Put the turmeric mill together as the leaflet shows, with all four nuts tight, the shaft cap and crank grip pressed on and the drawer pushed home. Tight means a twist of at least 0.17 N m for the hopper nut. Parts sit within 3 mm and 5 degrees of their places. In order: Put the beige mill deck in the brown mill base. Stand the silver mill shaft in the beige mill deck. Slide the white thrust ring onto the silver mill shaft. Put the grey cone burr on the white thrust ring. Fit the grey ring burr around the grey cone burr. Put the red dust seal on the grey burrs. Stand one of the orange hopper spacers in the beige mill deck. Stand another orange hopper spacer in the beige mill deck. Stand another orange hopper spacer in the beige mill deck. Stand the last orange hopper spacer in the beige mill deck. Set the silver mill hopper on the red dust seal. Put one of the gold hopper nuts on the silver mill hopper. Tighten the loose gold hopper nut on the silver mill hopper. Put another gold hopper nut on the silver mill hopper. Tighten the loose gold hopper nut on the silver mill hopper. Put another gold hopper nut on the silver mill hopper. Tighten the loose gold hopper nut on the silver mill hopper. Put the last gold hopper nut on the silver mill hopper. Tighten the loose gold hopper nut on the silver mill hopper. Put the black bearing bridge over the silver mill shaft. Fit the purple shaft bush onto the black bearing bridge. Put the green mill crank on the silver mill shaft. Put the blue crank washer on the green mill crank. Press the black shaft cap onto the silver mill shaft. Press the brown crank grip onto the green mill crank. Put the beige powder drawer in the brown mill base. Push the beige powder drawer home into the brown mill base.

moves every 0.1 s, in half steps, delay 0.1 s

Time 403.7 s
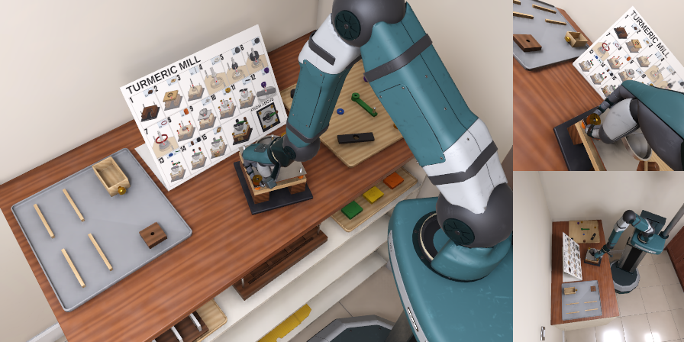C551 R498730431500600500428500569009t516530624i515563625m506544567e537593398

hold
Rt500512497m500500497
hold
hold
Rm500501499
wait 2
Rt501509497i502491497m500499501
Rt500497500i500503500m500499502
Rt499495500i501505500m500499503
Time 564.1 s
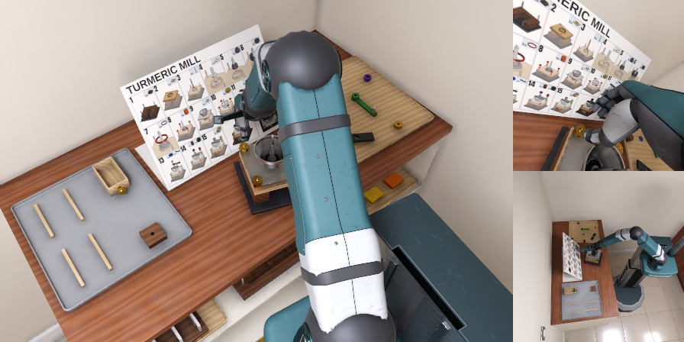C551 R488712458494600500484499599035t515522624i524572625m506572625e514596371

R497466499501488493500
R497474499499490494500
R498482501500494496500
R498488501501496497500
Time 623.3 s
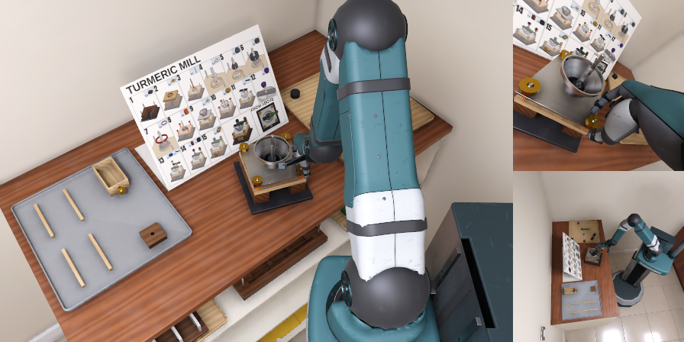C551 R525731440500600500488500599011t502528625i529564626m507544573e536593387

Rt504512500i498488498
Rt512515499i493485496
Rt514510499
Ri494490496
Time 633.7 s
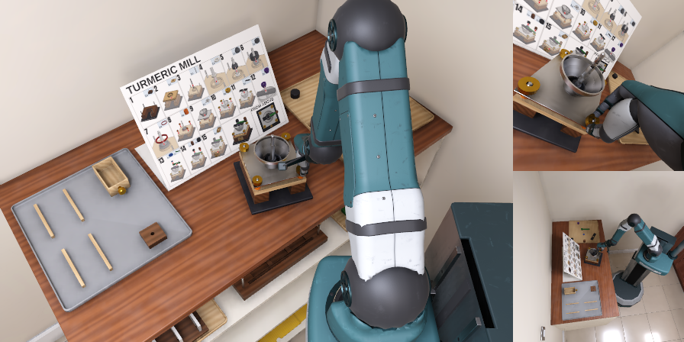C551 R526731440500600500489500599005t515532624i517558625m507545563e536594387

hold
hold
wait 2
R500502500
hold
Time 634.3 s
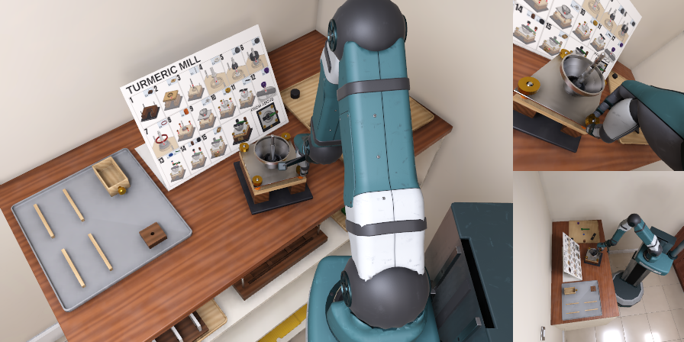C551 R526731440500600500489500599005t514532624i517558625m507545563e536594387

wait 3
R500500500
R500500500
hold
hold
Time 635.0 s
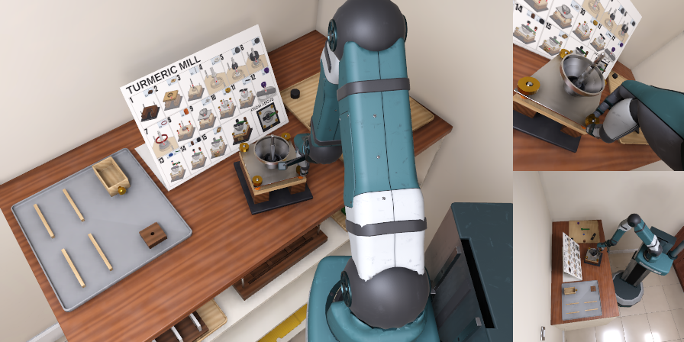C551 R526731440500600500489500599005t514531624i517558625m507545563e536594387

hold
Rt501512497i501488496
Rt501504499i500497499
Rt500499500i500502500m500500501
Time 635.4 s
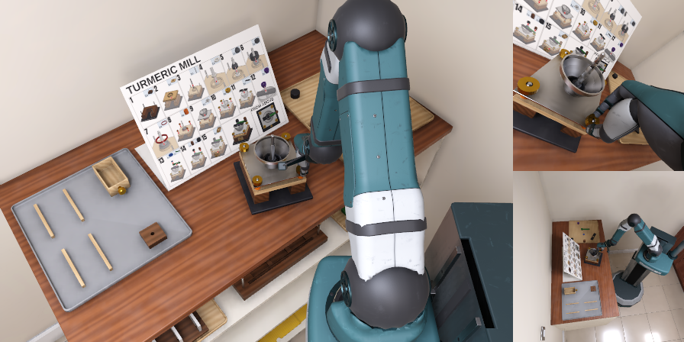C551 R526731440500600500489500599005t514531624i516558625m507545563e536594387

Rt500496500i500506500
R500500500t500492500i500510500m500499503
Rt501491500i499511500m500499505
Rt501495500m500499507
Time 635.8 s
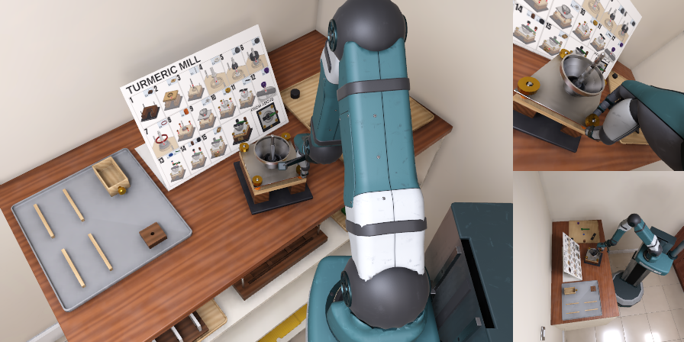C551 R526731440500600500489500599017t514524624i516567625m507544566e536594387

Ri499503500m500499507
hold
R500496500m500500503
R500492500
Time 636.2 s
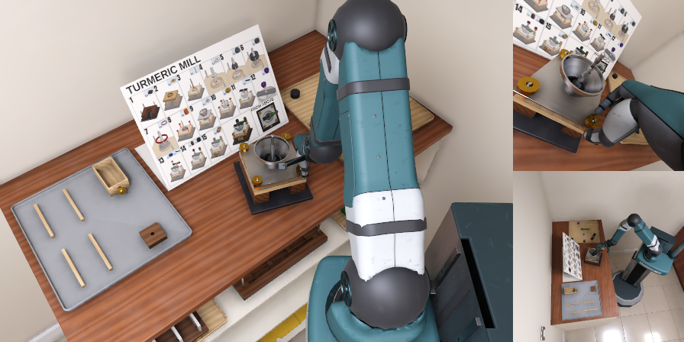C551 R526731440500600500489500599020t515522624i515571625m507543573e536593387

R504484500
R507474501500502500500t500496500i500504500
R511464499
R511458499500502500500t500495500i500505500
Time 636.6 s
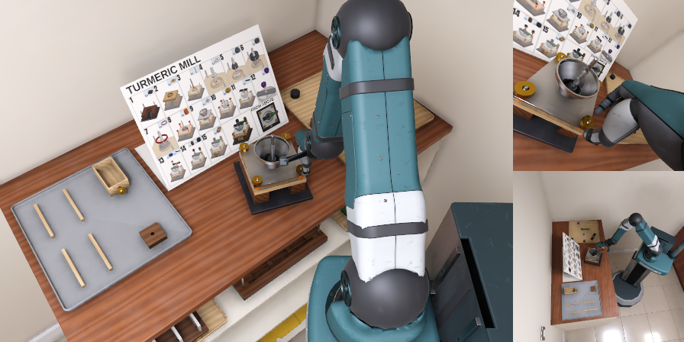C551 R527725440500600500489500599023t515520624i515573625m507544574e537590383

R509460500500502500500t500485500i500515500
R507468501500502500500t500479500i500521500
R504482500
hold
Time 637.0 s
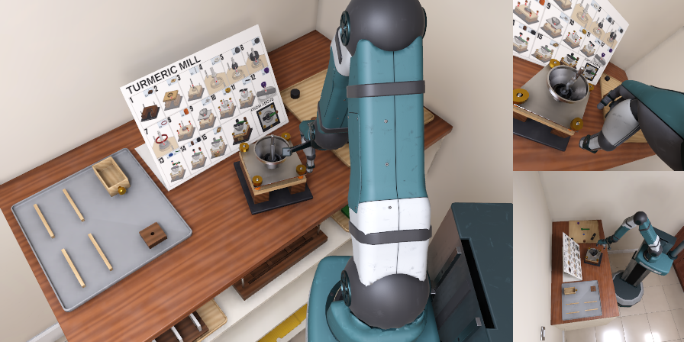C551 R528719440500600500491500600051t515502624i515593626m507544574e538585378

hold
Ri500501500
hold
Rt500499500i501502500m499500504
Rt500496500i503505500m499501519
Rt500493500i506508500m498520541
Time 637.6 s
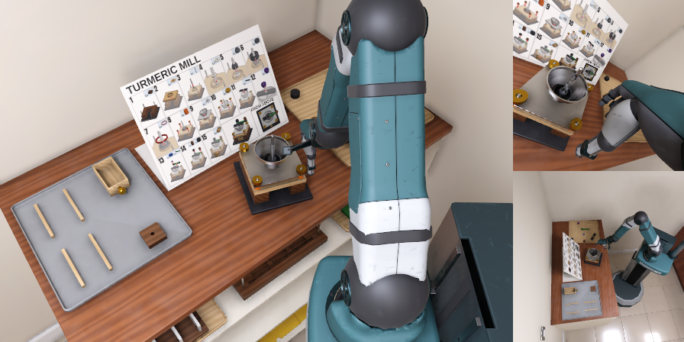C551 R528719440500600500491500600058t515497624i516597625m506543576e538585378

Rt501492499i507508499m500554546
Rt501494499i506505499m501555532
hold
Rm501520501
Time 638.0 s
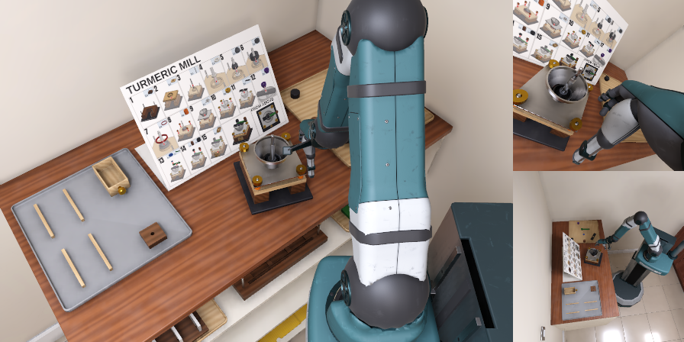C551 R528719440500600500491500600095t515489623i523605624m506592626e538585378

Rm500510500
Rt500504501i500496501m500495500
Rt500511501i500488501m500489499
Rt500515501i500488501
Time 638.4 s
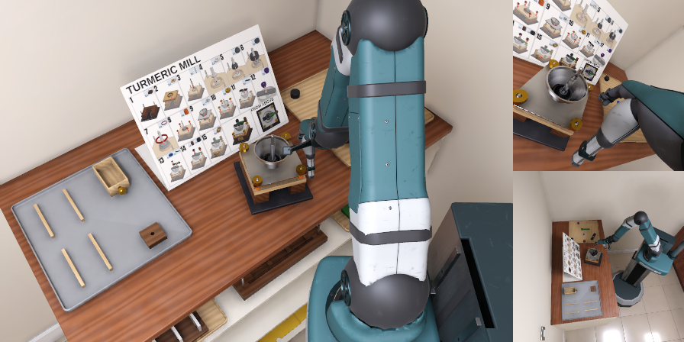C551 R528719440500600500491500600096t516490624i524603625m506600626e538585378

R500502500t500513500i500488500m500488500
R500504500499498498500t499511500i500489500m500488500
R498508501501496497500t499513500i500489500m500488500
R497510499t500514500i500489500m500488500
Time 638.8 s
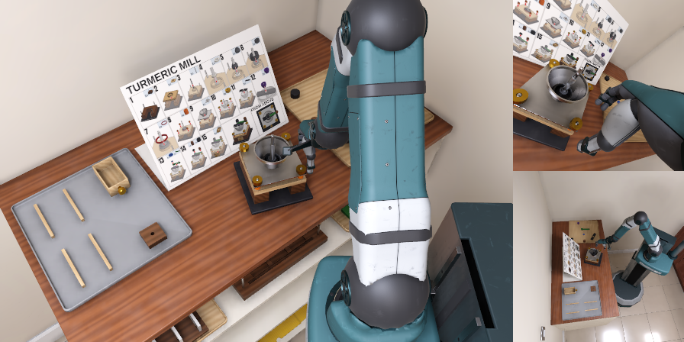C551 R529719440501600500490500599065t515506624i524587626m506585625e538585379

R497510499500498500500t500512500i500489500m500488500
R497510499499498498500t500510500i500488500m500495500
R497510499501496497500t500502500i500495500m500495500
R496510500t500502500i500495500
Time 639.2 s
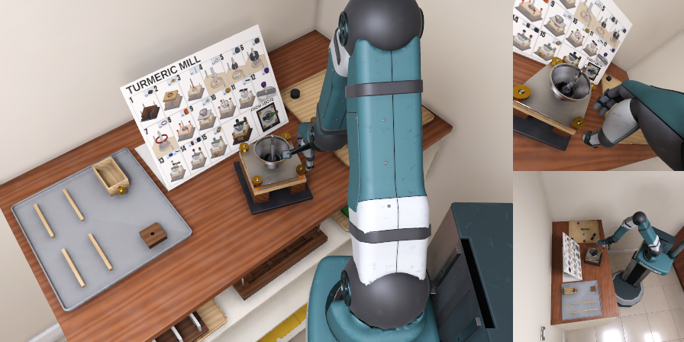C551 R528722440502600500488500599039t515520624i524574626m506574625e537587381

R495512498i500498500m500499500
R496512500500500500500t500506499i500496499m500497499
R496512500500498500500t500502500i500498500m500499500
R497510499t501507499i500496499m500496499
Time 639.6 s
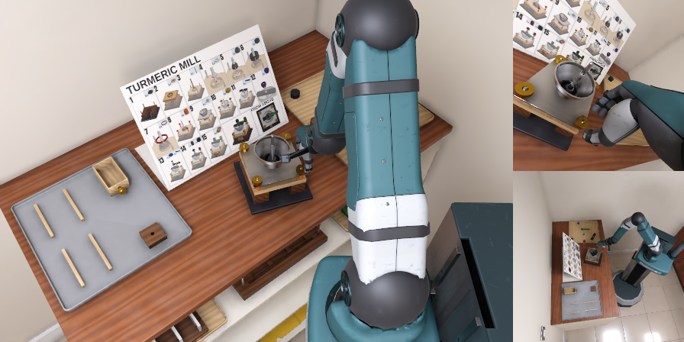C551 R527724440502600500487500599033t515523624i524570625m506571625e537589383

R497510499t500499500i500501500m500500501
R495510498
R495512498500498500500
R495512498m500501500
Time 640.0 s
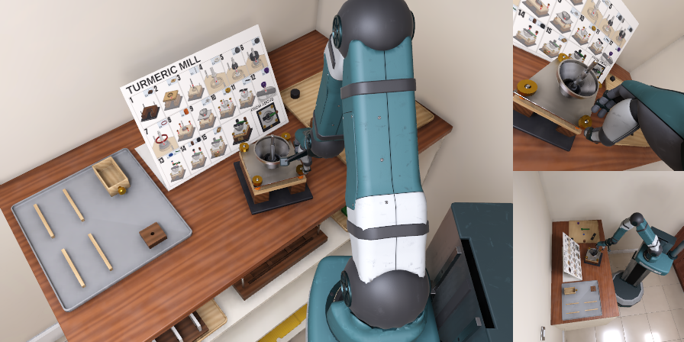C551 R526726440502600500486500599032t515524624i524570625m506570626e536590384

R496510500
R497510499
R499512498
R499512498
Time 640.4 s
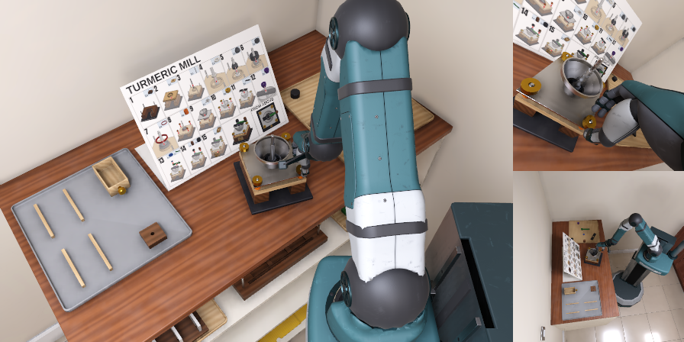C551 R526729440502600500485500599033t515523624i524570625m506571625e536592386

R499508498
R500504500
R500502500
hold
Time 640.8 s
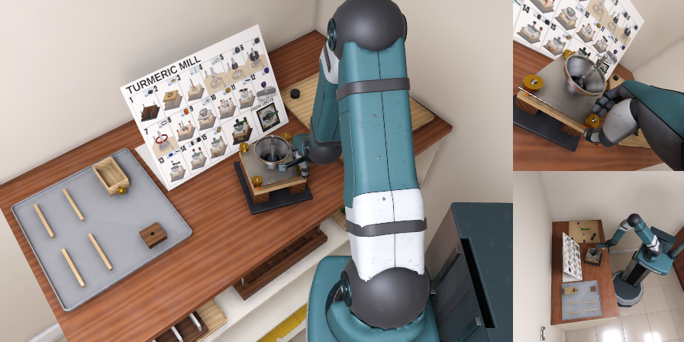C551 R526730439502600500485500599033t515523624i524570625m506571625e535593387

hold
Rt500504500i500496500m500495500
hold
Rm500495500
Rt500503500i500496500m500495500
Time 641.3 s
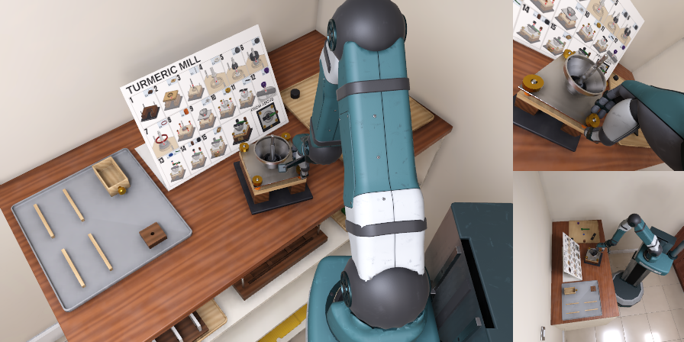C551 R526731439502600500485500599025t515526624i524567625m506567625e535593387

Rt500503500i500496500m500495500
Rt500503500i500496500m500495500
Rt500503500i500496500m500495500
Rt500499500i499500500m500499499
Rt500506499i499498499m500497498
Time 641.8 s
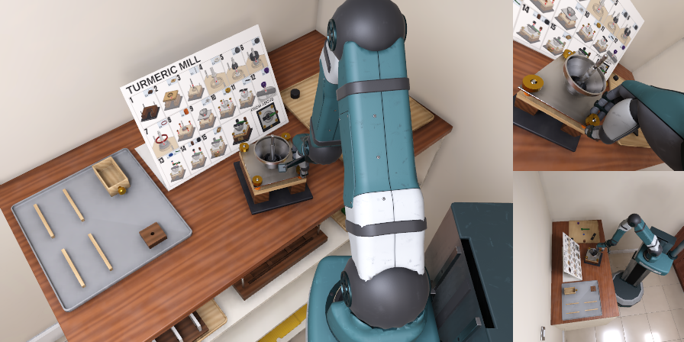C551 R526731440502600500485500599019t515529624i523564625m506562625e535593387

Rt501512497i499495498m500495497
Rt501515496i499493498m500493497
hold
Rt501514496i499492498m500492497
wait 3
Rt502521493i498489497m499489496
Rt503525491i498488496m499488495
Rt503526490i498487495m499487494
Rm499487494
R500500500499504503500
R500500500500508504500
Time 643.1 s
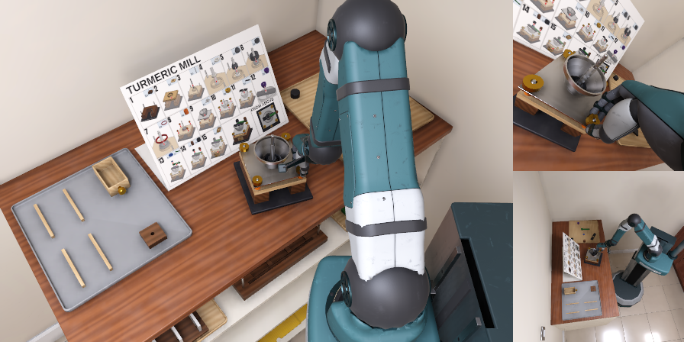C551 R526731439502600500485500599015t515531624i524562625m506560625e535593387

R502500499499510507500
R502500499500514509500
R503500501499516512500
R503500501499518512500
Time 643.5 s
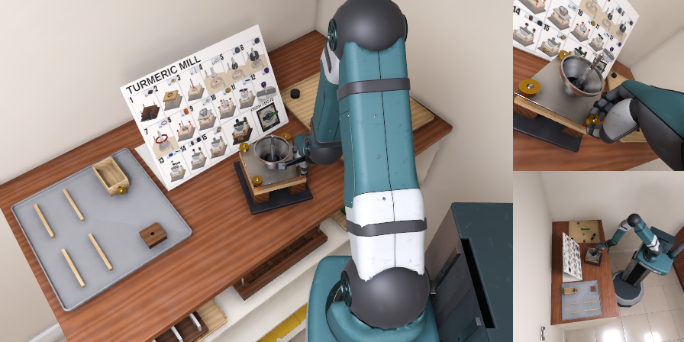C551 R525731439496600500494500600015t514531624i524562625m506561625e536593387

R503500501500518513500
R504500498500520513500
R504500498500520513500t507526490i498488496
R504500500502518513500
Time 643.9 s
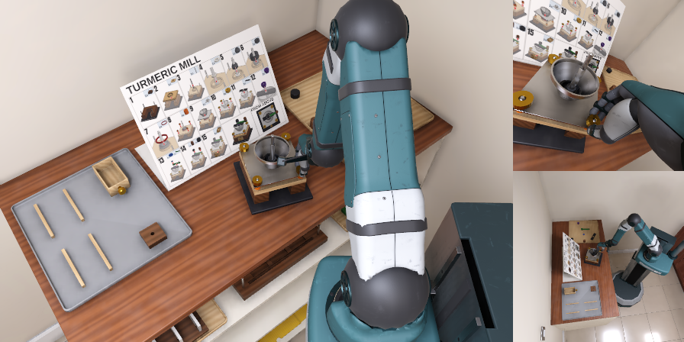C551 R525731439487599501507500600015t512531624i524561625m506561625e537594387

R504500498502518513500
R504500498501516511500t509526490i497488496
R502500499501510506500
R500500500
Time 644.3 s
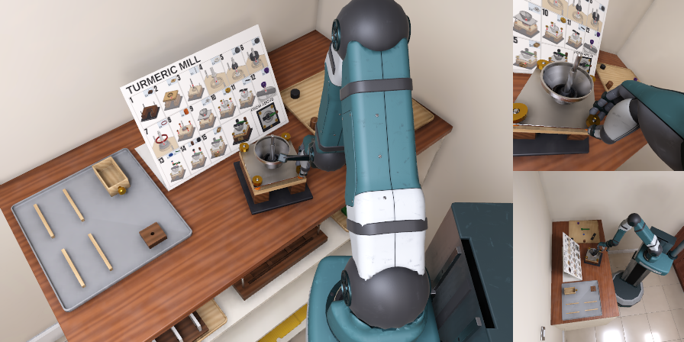C551 R526731439479598504519500598015t512531623i525562625m506561625e537594388

Rt510525490i497486495
R498500501500500500500
hold
hold
hold
hold
Rt511525491
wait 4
Rt512526490
hold
hold
R498500501502504504500
R498500501501508506500
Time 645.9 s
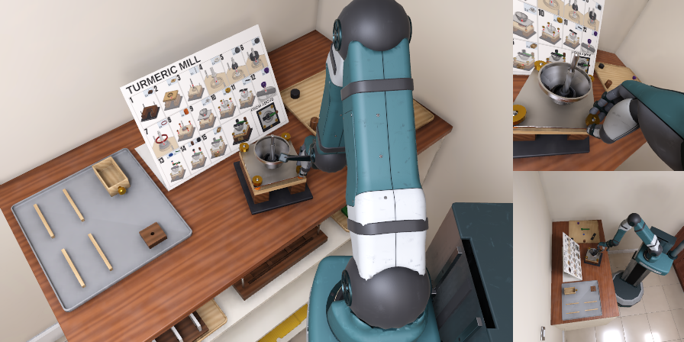C551 R526731439477597505520500598014t513531624i524562625m506560625e537594388

R501500502502512508500
R501500502503512510500
R498500501503512510500t512526489i497485494m500488495
R498500501504512509500
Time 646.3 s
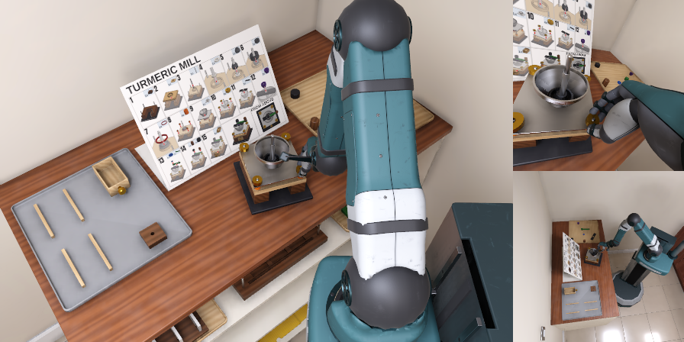C551 R526731439472596508528500596014t513531624i525562625m506559625e538595388

R499500503
R497500504501504502500
hold
Rt513526490i496484494
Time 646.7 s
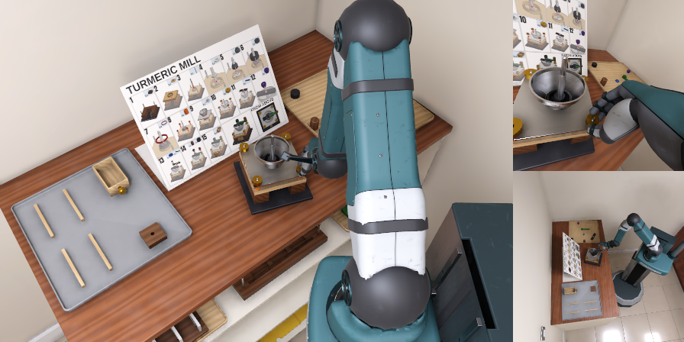C551 R526731439470595510531500595014t513531623i525562625m506559625e538595389

hold
hold
hold
Rt514527489i497484494m499489495
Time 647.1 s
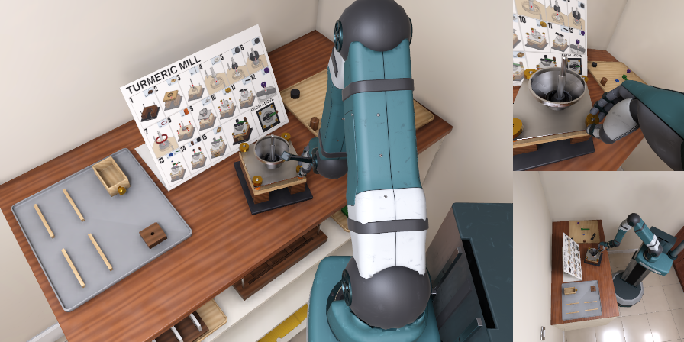C551 R526731439470595510531500595015t514531624i524562625m506559625e538595389

R496500502
hold
hold
hold
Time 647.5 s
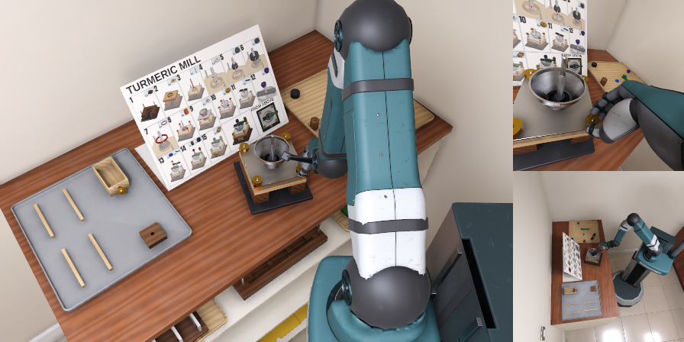C551 R526731439470595510531500595015t515531624i523562625m506559624e538595389

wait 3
Rm500490496
R497500504501502502500
R496500502502504504500
R498500501503506505500
R498500501503508505500
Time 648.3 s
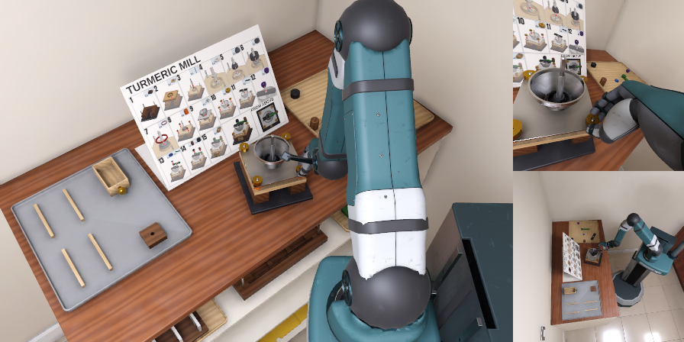C551 R526731439468594512534500594015t515531624i523563625m506559625e538596389

R498500501503506505500
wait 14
Rm500491497
R498500501500500500500
hold
hold
hold
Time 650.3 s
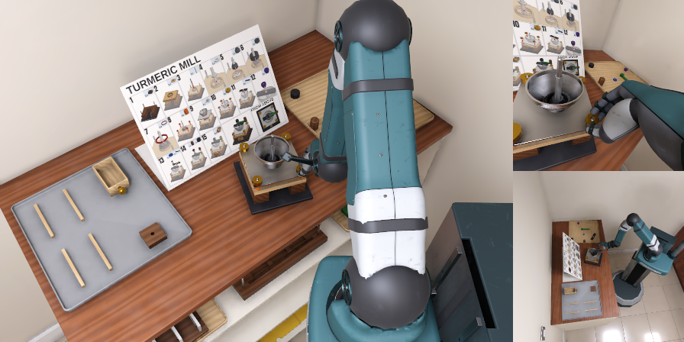C551 R527731439466593513536500593015t515531624i524563626m506559625e538596389

Rt510521493i498486495m499492497
Rt504508498i499495498m500497499
Rt500499500i500501500m500501500
Rt500497500i500503500m501503500
Rt501495500i500505500m500505500
Rt501492500i500509500m500512500
Rt501493500i500506500m500512500
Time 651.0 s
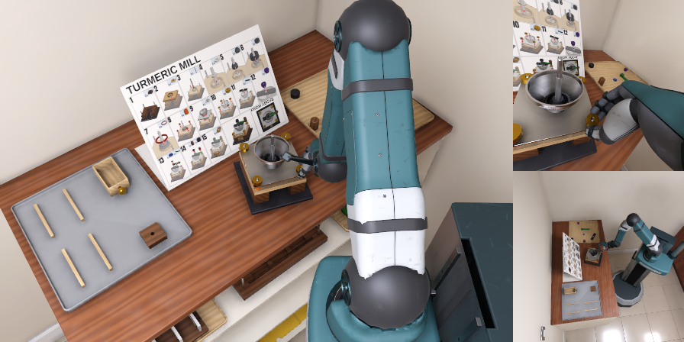C551 R526731439466593514536500593023t515527624i524567626m506563625e538596389

Rt500497500i500503500m500508500
Rm500501500
Ri500499500
hold
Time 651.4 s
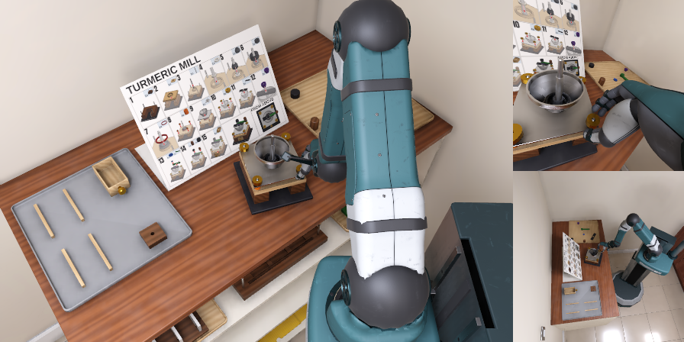C551 R526731439466593514536500593034t515522624i524571626m506572625e538596389

R498500501499498498500
R496500502498496496500
R496500502496490493500
R496498502496486488500
R496498502496482487500
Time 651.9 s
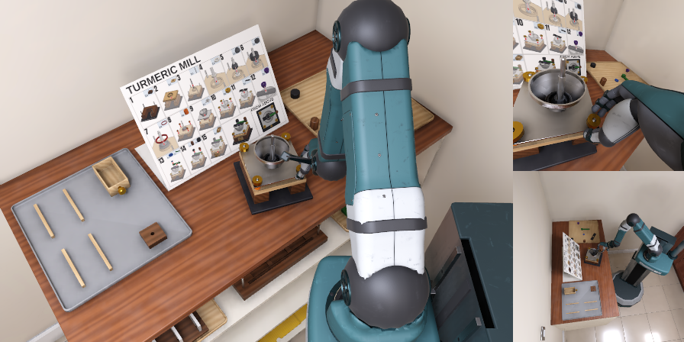C551 R526731439469595510531500595034t515522624i524571626m506571625e537595389

R496498502496480484500
R496498502496476482500
R496500502497474479500
R496500502497474481500
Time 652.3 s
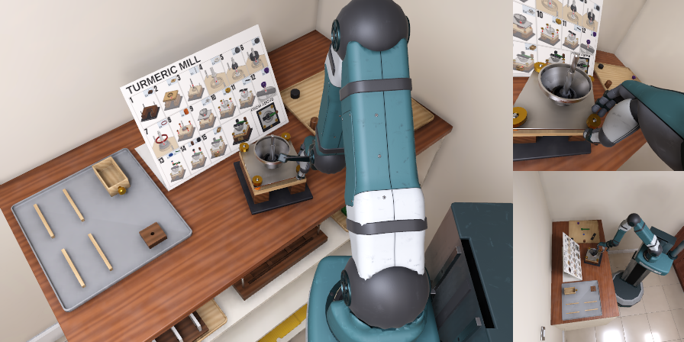C551 R526731439481598503516500599034t515522624i524571626m506571625e537594388

R496500500497474481500
R496498500500474482500
R496498500501476484500
R496500500500480487500
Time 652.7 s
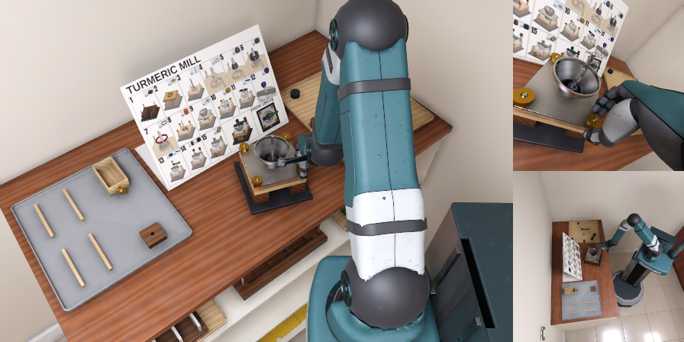C551 R525731439494600500497499600034t515522624i524571626m506571625e536593387

R497500499501484488500
R497500499501488493500
R497500499500492496500
hold
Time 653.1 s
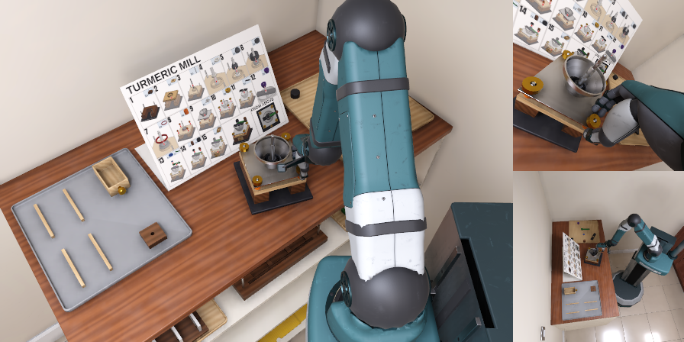C551 R525731439501600501486500599034t515522624i524571626m506571625e535593387

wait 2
R502500499
R503500501
hold
R500500500500500500500
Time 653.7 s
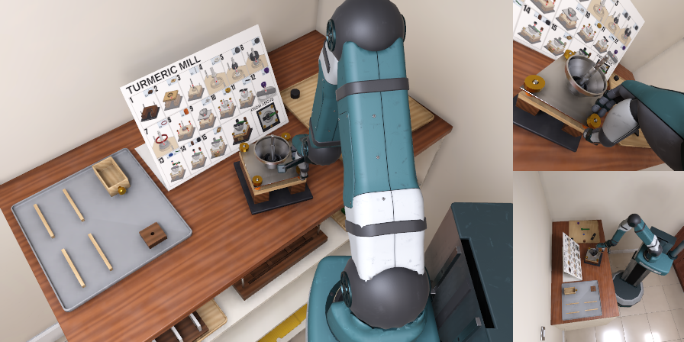C551 R525731439502600500485500599034t515522624i524571626m506571625e535593387

R500500500
hold
Rt500504500i500494500m500496500
hold
Ri500494500m500495500
Rt500503500i500494499m500495500
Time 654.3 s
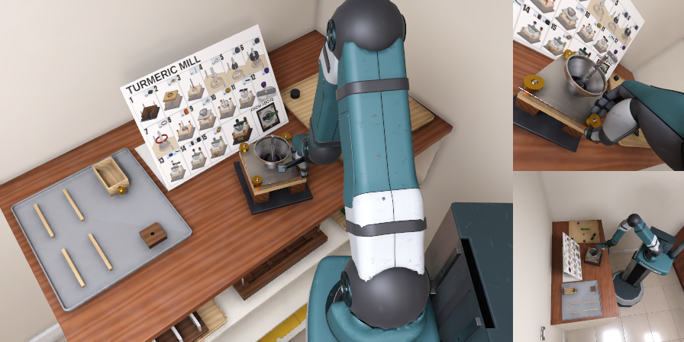C551 R525731439502600500485500599026t515526624i524565626m506567625e535593387

Rt500503500i500494500m500495500
Rt500503500i500495500m500495500
Rt500504500i500501500m500495500
Rt499500500i500498499m500499500
Rt500506499i499495499m500498499
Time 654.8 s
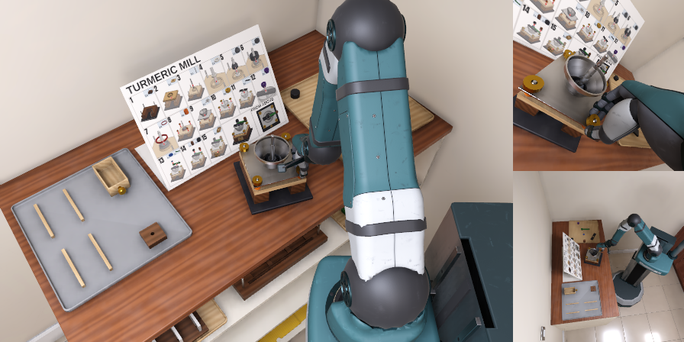C551 R525731440502600500485500599019t515529624i524561626m506563625e535593387

Rt501510497i499492498m500496497
hold
Rt501511497i499492498m500494498
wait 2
Rt501516496i498490497m499492497
Rt501518494i498489496m499491496
Rt501519494i498488496
hold
R502500499499504503500
R502498499498508505500
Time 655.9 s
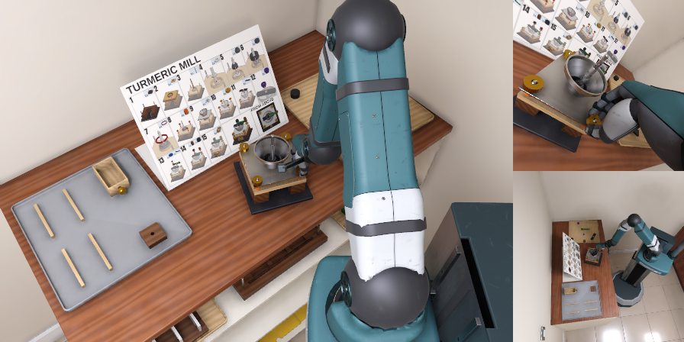C551 R525731440502600500485500599016t516530624i525560626m506561625e535593387

R502498499499512507500t502521493i497487495m500490496
R502500499500514509500
R502498499501516511500
R502498499499518512500
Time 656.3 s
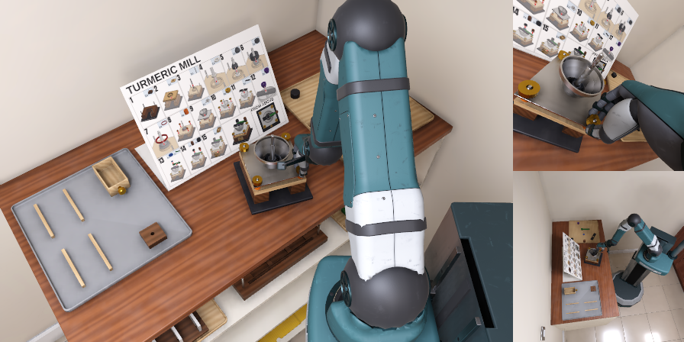C551 R525731440496600500494500600015t515530624i525559626m506561625e536594387

R502500499500518513500t503519494i497489496m500492497
R504500498500518513500
R504500498500518513500t505521493i497488496m500490496
R504500498502518513500t506524492i496487495m499488495
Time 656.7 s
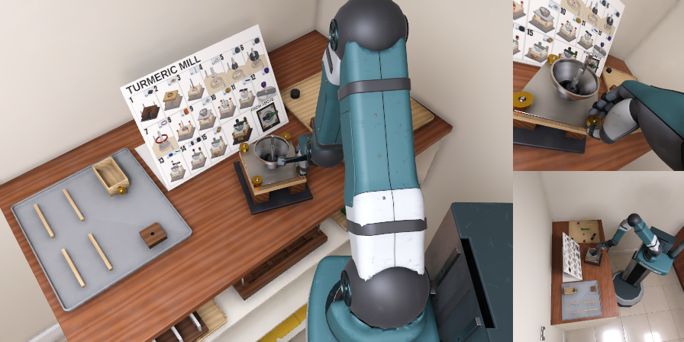C551 R525731440486599501508500600015t513530624i525559626m507562625e536594388

R504500498502518513500t507526490i496485494m499487494
R504500498502516513500t508526490
Rt507525491m499488495
Ri497486495
